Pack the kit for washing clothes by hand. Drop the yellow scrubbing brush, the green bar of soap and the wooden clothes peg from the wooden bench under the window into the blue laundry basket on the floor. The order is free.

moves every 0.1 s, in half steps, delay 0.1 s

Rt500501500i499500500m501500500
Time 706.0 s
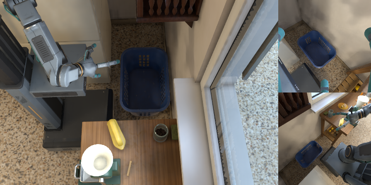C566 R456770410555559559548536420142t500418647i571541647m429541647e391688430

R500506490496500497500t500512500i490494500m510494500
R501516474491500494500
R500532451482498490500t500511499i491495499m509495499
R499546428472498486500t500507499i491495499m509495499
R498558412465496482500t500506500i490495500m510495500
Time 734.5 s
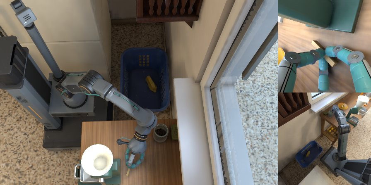C566 R484834304468563430527577558005t500492644i510504646m489504646e441791393

R503472515
R504462521
R505456526
R505454526
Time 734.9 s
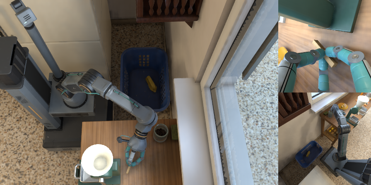C566 R485830306468563430527577558005t500492644i510504645m488504646e440791394

R504462521m508499496
R505470517
hold
hold
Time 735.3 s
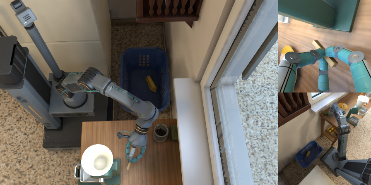C566 R485825309468564430527577558005t500492644i510504645m489504645e440790396

R500494502
hold
hold
hold
R499492524502496500500
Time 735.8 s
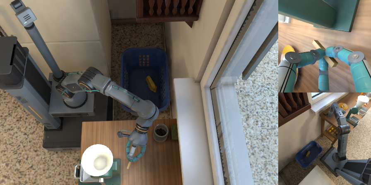C566 R485824310468564430527577558005t500492644i510504645m488504645e440790397

R500486551502488498500
R500478590502480498500
R497476620502474498500
R499478641502474498500
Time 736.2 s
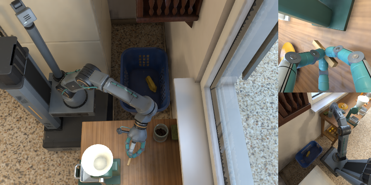C566 R486822316471564429524577559005t500492644i510504645m488504645e437786401

R502484649502474498500
R509490653500474498500
R515496654498476498500
R519504653498476498500m509499497
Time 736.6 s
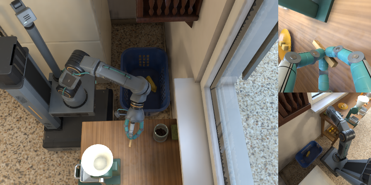C566 R486820338483564426516576562004t500492644i510504645m489504645e425777415

R523512652498478498500
R526522650498480498500
R529534647500480500500m509499496
R532550640500480502500
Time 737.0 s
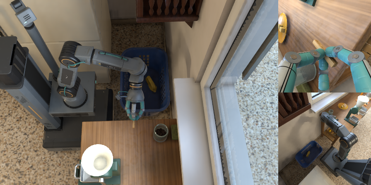C566 R490821362493563423509577563004t500493644i510504645m489504646e418774424

R532568631501482504500
R534588620501484506500
R533602607503486507500t500499500
R533614597502486509500
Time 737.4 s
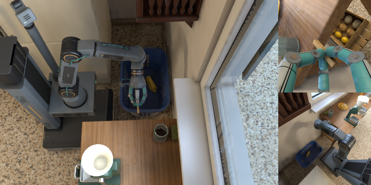C566 R495830383500563422501578563004t500493644i510504645m489504646e419774430

R531622588502488511500
R530628582502488511500t500501500i493498497m507498497
R527630577502488511500
R526632573502488511500
